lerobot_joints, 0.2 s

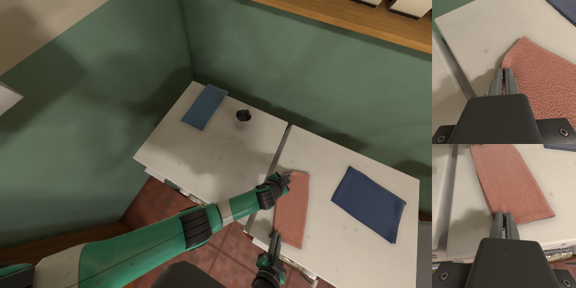R joints 6 -41 131 -7 -38 9, 248 -243 21, 77 -16 -62, -20 -98 0, 4. L joints -42 41 38 -17 -29 21, 494 -203 20, 67 -41 -62, -53 -85 0, 4. Torso joints 308. Base. Camera 249 27 669, 32 18 -93, 48 -88 0
{"right_j1.pos": 5.6, "right_j2.pos": -41.4, "right_j3.pos": 131.4, "right_j4.pos": -7.5, "right_j5.pos": -38.4, "right_j6.pos": 9.2, "right_grip.pos": 5, "left_j1.pos": -42.4, "left_j2.pos": 41.0, "left_j3.pos": 38.5, "left_j4.pos": -17.1, "left_j5.pos": -29.5, "left_j6.pos": 21.4, "left_grip.pos": 5, "t1.pos": 307.9, "forward.pos": 0.0, "left.pos": 0.0, "turn_left.pos": 0.0}

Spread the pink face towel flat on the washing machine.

{"right_j1.pos": 5.3, "right_j2.pos": -41.5, "right_j3.pos": 131.6, "right_j4.pos": -7.7, "right_j5.pos": -38.7, "right_j6.pos": 9.5, "right_grip.pos": 7, "left_j1.pos": -42.4, "left_j2.pos": 40.6, "left_j3.pos": 39.3, "left_j4.pos": -16.8, "left_j5.pos": -30.1, "left_j6.pos": 21.1, "left_grip.pos": 7, "t1.pos": 307.7, "forward.pos": 0.0, "left.pos": 0.0, "turn_left.pos": 0.0}
